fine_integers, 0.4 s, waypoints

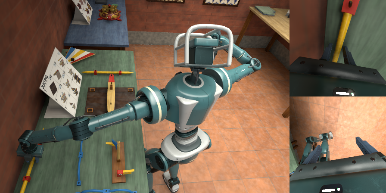R 294 -380 291, 0 0 -100, 0 -100 0, 110. L 227 794 19, 7 16 -98, -41 -90 -18, 35. Base. Camera -467 605 1062, 59 -40 -70, -48 -87 9
29447,-38004,29139,-31413,0,-3,11000,22735,79364,1917,-29017,6253,-544,3527,0,0,0

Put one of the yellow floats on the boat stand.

29450,-37999,29141,-31412,-3,-6,11000,22742,79373,1781,-29013,6249,-547,27,-9,-10,3
